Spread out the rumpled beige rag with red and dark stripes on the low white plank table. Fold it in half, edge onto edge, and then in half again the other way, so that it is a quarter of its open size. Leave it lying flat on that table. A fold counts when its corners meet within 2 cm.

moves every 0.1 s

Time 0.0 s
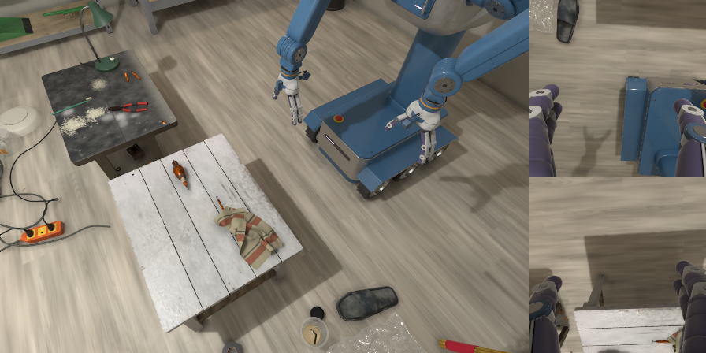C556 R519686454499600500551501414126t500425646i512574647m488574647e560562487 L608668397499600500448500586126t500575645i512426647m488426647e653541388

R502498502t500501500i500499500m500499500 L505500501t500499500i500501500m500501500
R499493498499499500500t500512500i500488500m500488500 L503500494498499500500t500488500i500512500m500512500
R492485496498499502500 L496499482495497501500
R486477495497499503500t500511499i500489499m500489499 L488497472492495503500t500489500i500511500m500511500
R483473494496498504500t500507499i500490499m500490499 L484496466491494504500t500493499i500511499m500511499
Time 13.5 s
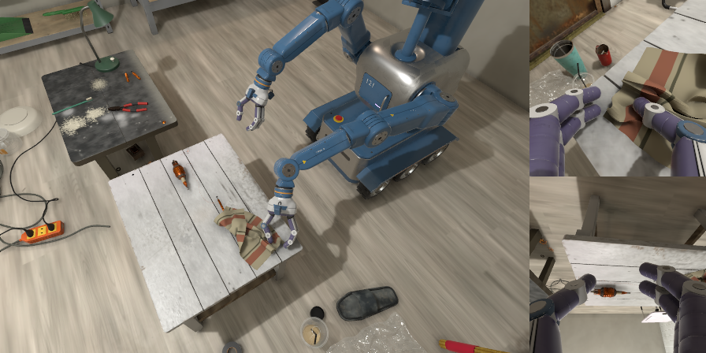C556 R482697446460585465566500425049t500466645i512532646m488532646e571623511 L511725340491566425405518527036t500526645i512473646m488473646e590676420

Lt500502501
L508502503500500499500t500498500i500503500m500503500
L508500503499500499500t500493498i500506499m500506499
L508499503499501498500t500489497i500509498m500509498
L508499503499503497500t500491498
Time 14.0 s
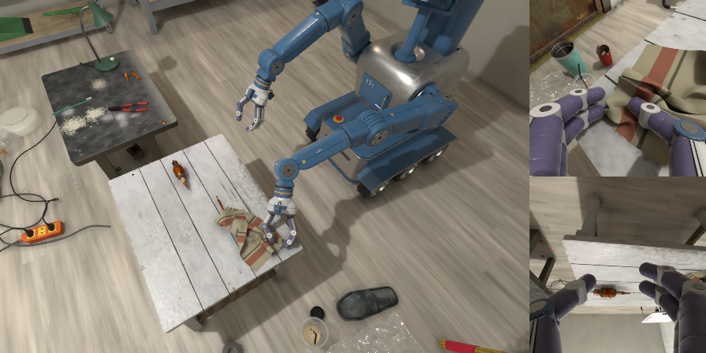C556 R482698446460585465566500425049t500466645i512532646m488532646e571623511 L511725340491565425406519527026t500521644i512478646m488478646e590675420

L507498503499503497500t500493499i500507499m500507499
L506498503500503497500t500497500i500504500m500504500
L506500503500503496500t500497500i500504500m500504500
L506499503499504496500t500497500i500503500m500504500
L506499503499504495500t500496500i500504500
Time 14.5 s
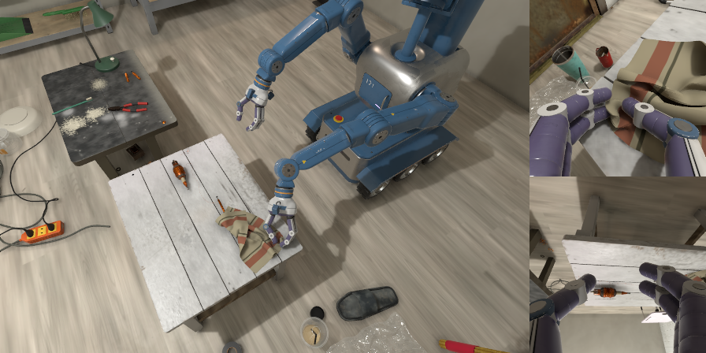C556 R482697446460585465566500425049t500466645i512532646m488532646e571623512 L511725340491565425409526533010t500513643i512486645m488486645e590674420

L506499503500505495500t500496499i500504499m500504499
L507501503500505495500t500496499i500504499m500504499
L507498504499504495500t500496499i500504499m500504499
L506499504499503497500m500503500
Lt500497500i500503500m500503500
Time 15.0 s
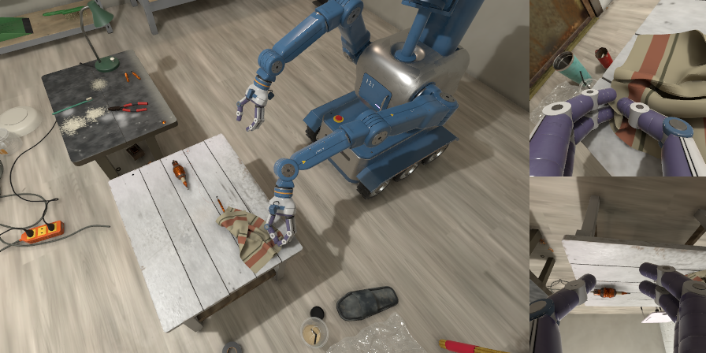C556 R482698446460585465566500425049t500466645i512532646m488532646e571623512 L511725340491565425414533539000t500507642i512491644m488490644e590675420

Lt500497500i500503500m500503500
Lt500497499i500503500m500504499
Lt500496499i500503500m500505499
Lt500499500i500500501m500502500
Lt500501501i500498501m500500501
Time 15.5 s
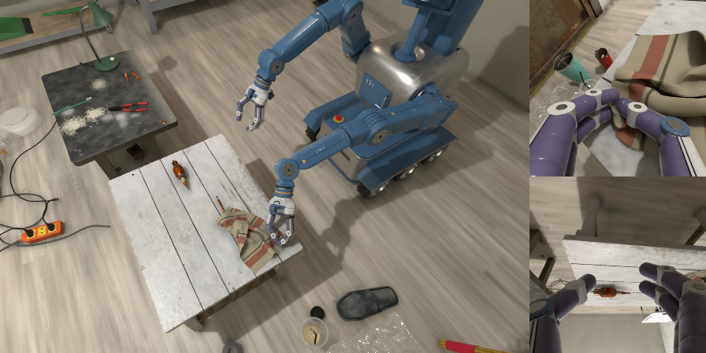C556 R482698446460585465566500425049t500466645i512532646m488532646e571623512 L511725340491565425414533539000t500506642i512493644m488491645e590674420

Lt500501501m500501500
Li500499501
hold
hold
L505493502500502502500t500499500i500501500m500502500
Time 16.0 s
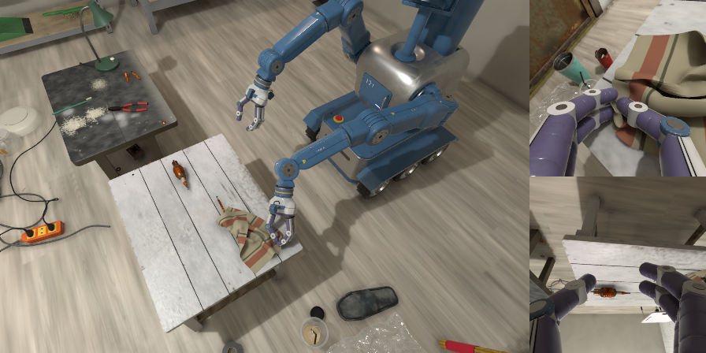C556 R482698446460585465566500425049t500466645i512532646m488532646e571623512 L511725340491565425414533539000t500507643i512492645m488491645e590674420

L505487501500504503500
L506479501500505503500t500498500i500502500
L506476501500504503500
L505472500500505504500m500503499
L505471499501505505500t500497499i500501499
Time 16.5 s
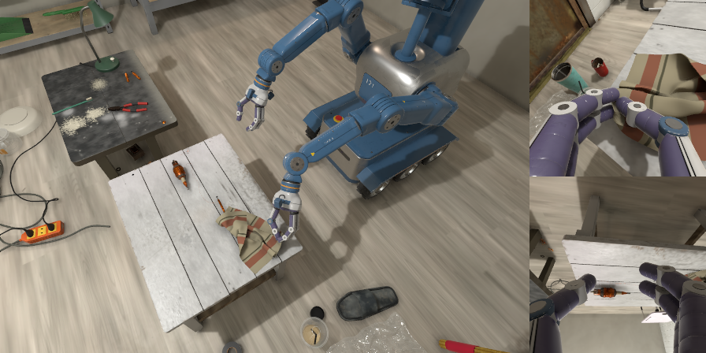C556 R482698446460585465566500425049t500466645i512532646m488532646e571623511 L512714340480564426416528547000t500506644i512494645m488492646e594658421

L506469497501505505500i500502499m500504499
L506466495501505505500
L507462493501505506500t500497499
L508459491501505507500m500504499
L509457489501505508500t500496499i500502500
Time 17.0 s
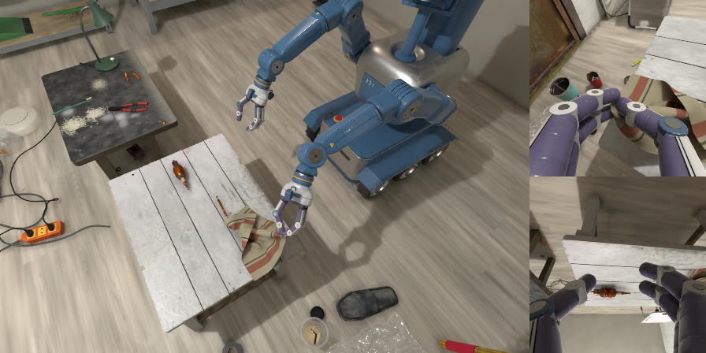C556 R482698446460585465566500425049t500466645i512532646m488532646e571623511 L514698336468563429418519554000t500506644i512495645m488492646e602644419

L509456488500505508500m500505498
L509457487500505508500t500496498
L510459486500505508500t500495498i500503499m500506498
L510462485499505507500
L510466486499505506500m500507498
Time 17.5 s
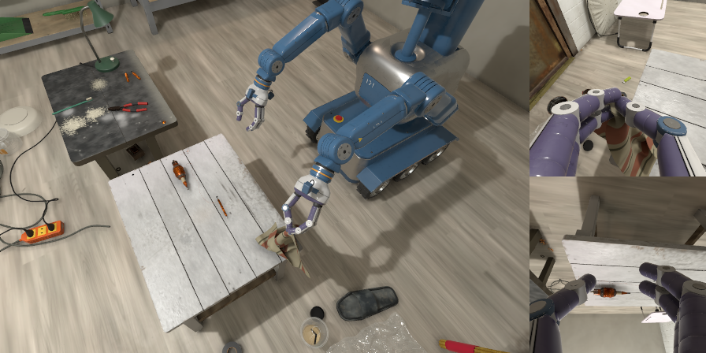C556 R482698446460585465566500425049t500466645i512532646m488532646e571623512 L517674328453557433422507562000t500505644i512496645m488492646e612635416

L510469484499505506500t500494497i500503498
L511472484498504506500m500507497
L512474481497504506500t500493497i500504499m500507497
L512474480497504506500
L512477481497503505500i500504499m500508497
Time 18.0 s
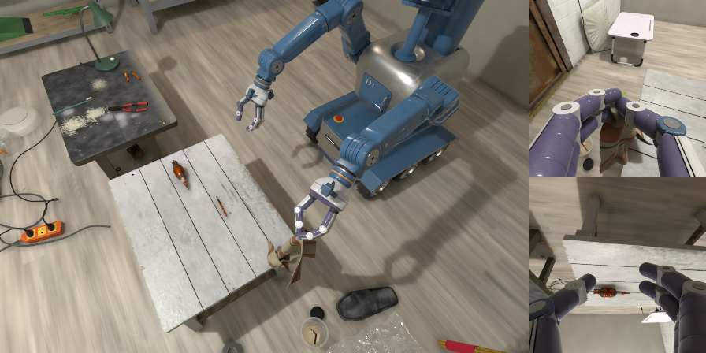C556 R482698446460585465566500425049t500466645i512532646m488532646e571623512 L522660318442550435426502567000t500505644i512497645m488492646e619634410

L511479482497503505500t500492496
L510483485497503505500i500504498
L508487489497502504500m500509496
L506493495t500491496
L503497500i500505498
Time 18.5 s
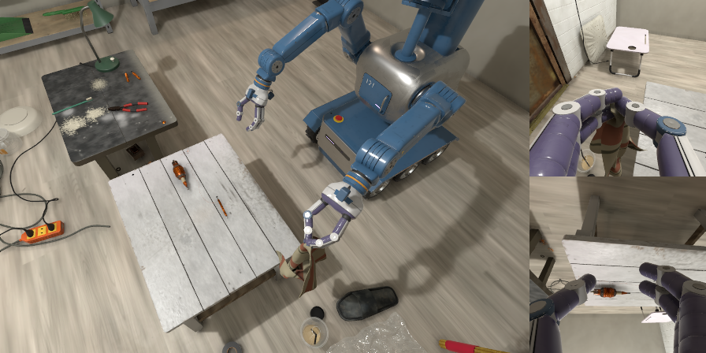C556 R482698446460585465566500425049t500466645i512532646m488532646e571623512 L525654312437544436428500570000t500505644i512497645m488493646e622635406

hold
hold
Lt500490495m500510496
hold
Li500505497
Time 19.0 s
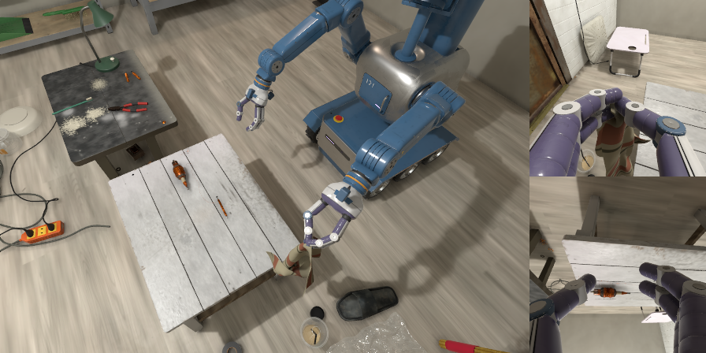C556 R482698446460585465566500425049t500466645i512532646m488532646e571623512 L525654312437544436428500570000t500505644i512497645m488492646e622636405

L502501502
hold
hold
Li500505498
hold
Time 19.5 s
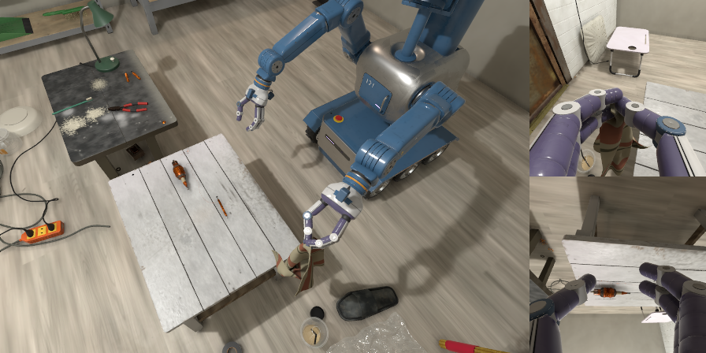C556 R482698446460585465566500425049t500466645i512532646m488532646e571623512 L524654312437544436428500570000t500505644i512497645m488492646e622636405

hold
hold
hold
hold
hold
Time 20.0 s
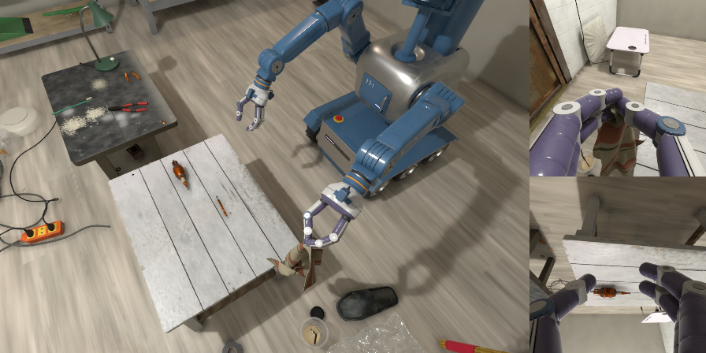C556 R482698446460585465566500425049t500466645i512532646m488532646e571623511 L524654312437544436428500570000t500505644i512497645m488492646e622636405

hold
hold
hold
hold
hold
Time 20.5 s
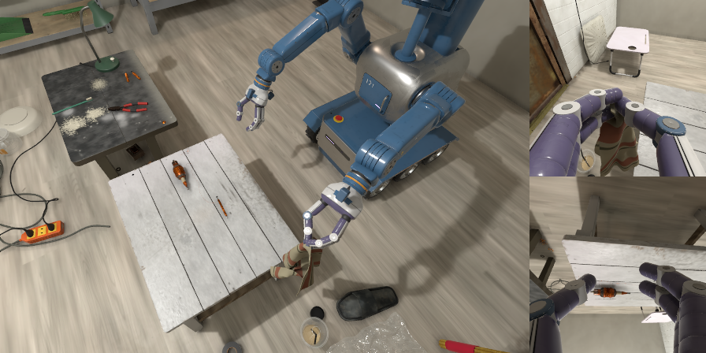C556 R482698446460585465566500425049t500466645i512532646m488532646e571623511 L524654312437544436428500570000t500505644i512497645m488492646e622636405

hold
hold
hold
hold
hold
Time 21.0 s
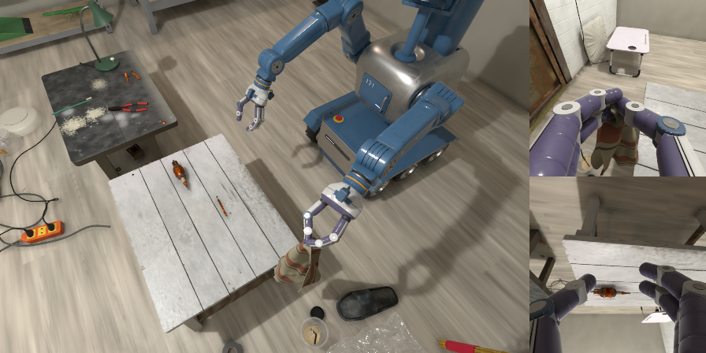C556 R482698446460585465566500425049t500466645i512532646m488532646e571623511 L524654312437544436428500570000t500505644i512497645m488492646e622636405

hold
hold
hold
hold
hold
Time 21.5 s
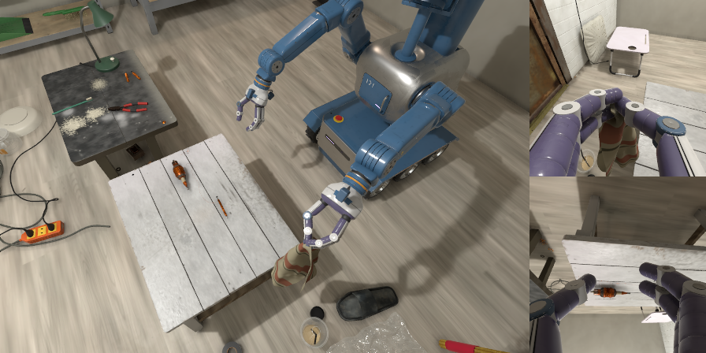C556 R482698446460585465566500425049t500466645i512532646m488532646e571623511 L524654312437544436428500570000t500505644i512497645m488492646e622636405

hold
hold
hold
hold
hold
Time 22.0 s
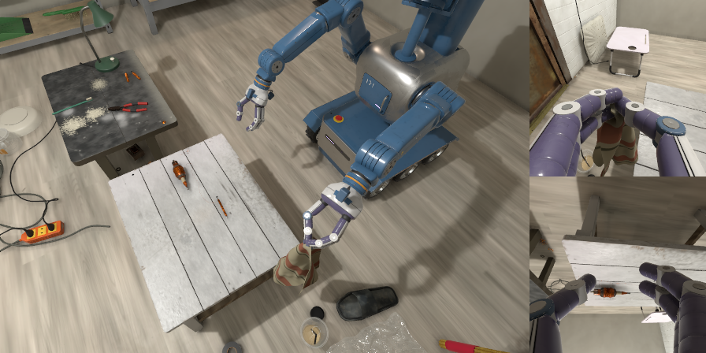C556 R482698446460585465566500425049t500466645i512532646m488532646e571623511 L524654312437544436428500570000t500505644i512497645m488492646e622636405

hold
hold
hold
hold
hold
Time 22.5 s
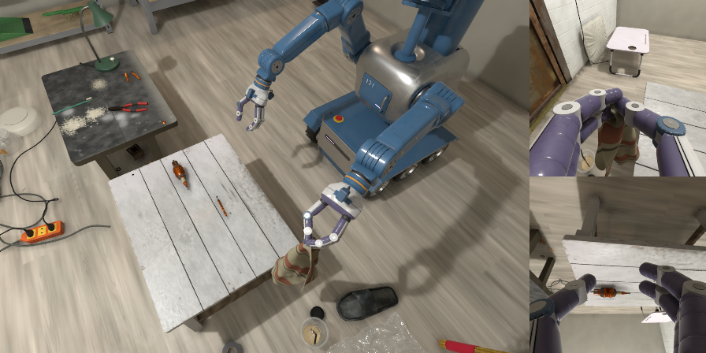C556 R482698446460585465566500425049t500466645i512532646m488532646e571623511 L524654312437544436428500570000t500505644i512497645m488492646e622636405

hold
hold
hold
hold
hold
hold
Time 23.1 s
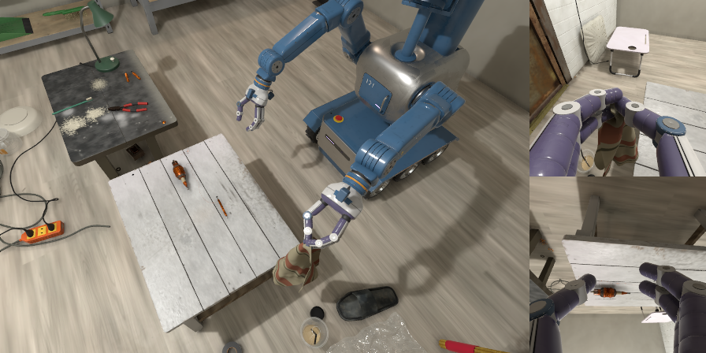C556 R482698446460585465566500425049t500466645i512532646m488532646e571623511 L525654312437544436428500570000t500505644i512497645m488492646e622636405

hold
hold
hold
hold
hold
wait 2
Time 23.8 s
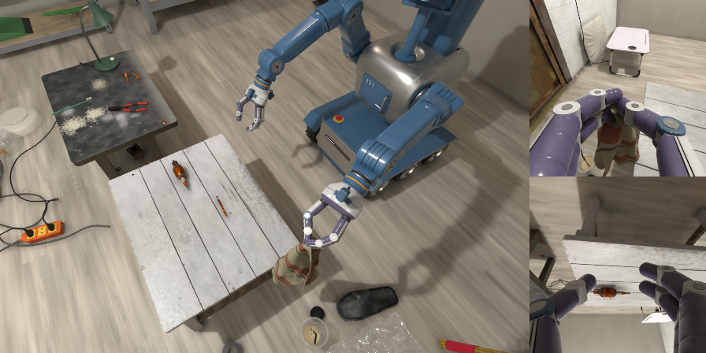C556 R482698446460585465566500425049t500466645i512532646m488532646e571623511 L524654312437544436428500570000t500505644i512497645m488492646e622636405

hold
hold
hold
hold
hold
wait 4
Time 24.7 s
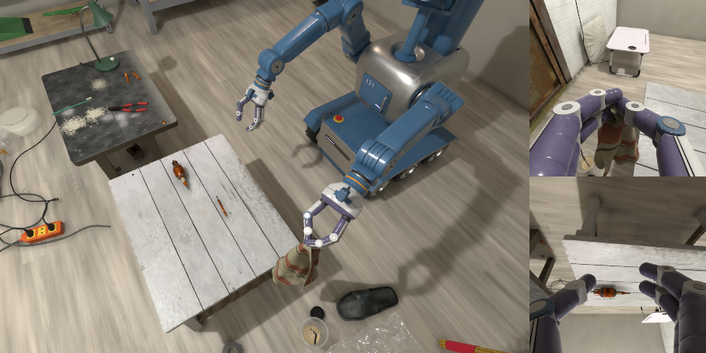C556 R482698446460585465566500425049t500466645i512532646m488532646e571623511 L525654312437544436428500570000t500505644i512497645m488492646e622636405

hold
hold
L501510500501501500500
L500521496
L500533492502501499500
L500538491
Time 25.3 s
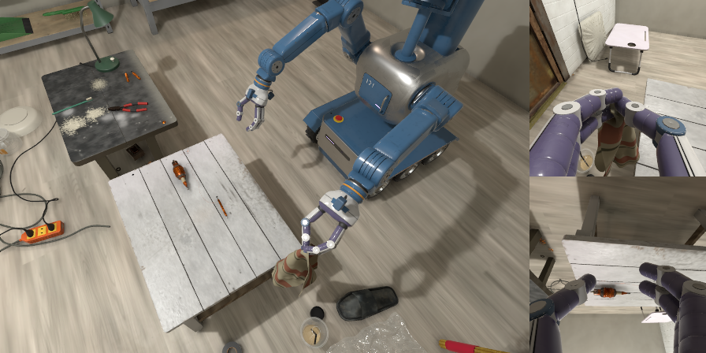C556 R482698446460585465566500425049t500466645i512532646m488532646e571623512 L524661310437545437429500571000t500505644i512497645m488492646e621639403

L499543490501500499500
L497545491501500499500
L497545492
L497543494
L495542497500500500500
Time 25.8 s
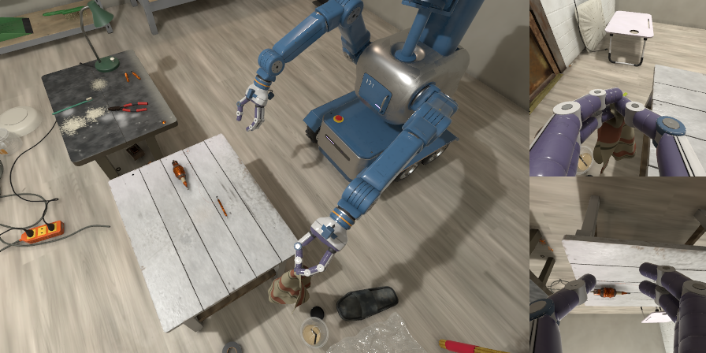C556 R482698446460585465566500425049t500466645i512532646m488532646e571623512 L521682304437547438430500571000t500505644i512497645m488492646e616649398

L493542500500501500500
L492542504
L491542506500501499500
L490539508500501499500
L489536509500502500500
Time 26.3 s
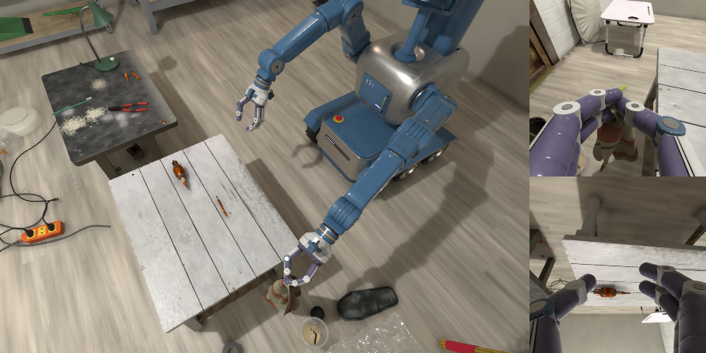C556 R482698446460585465566500425049t500466645i512532646m488532646e571623512 L515706304437548439431500572000t500505644i512497645m488492646e610662397

L489530511
L489524512499502500500
L488517515499503500500
L487512517500503501500
L486509521500503501500
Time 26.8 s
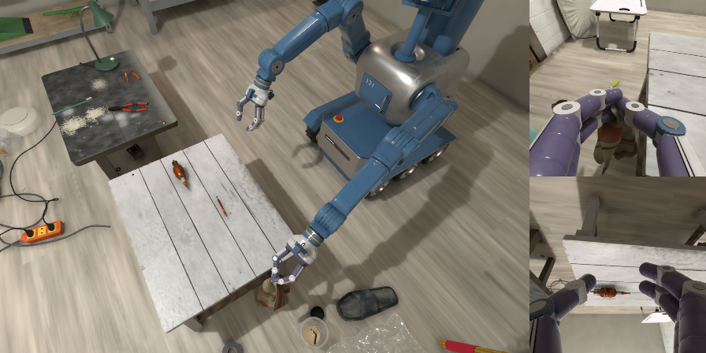C556 R482698446460585465566500425049t500466645i512532646m488532646e571623512 L508718309435548442434500575000t500505644i512497645m488492646e605673399

L485507523500504500500
L485505525500504500500
L485503526500504501500
L487500526500504501500
L488499526500504500500
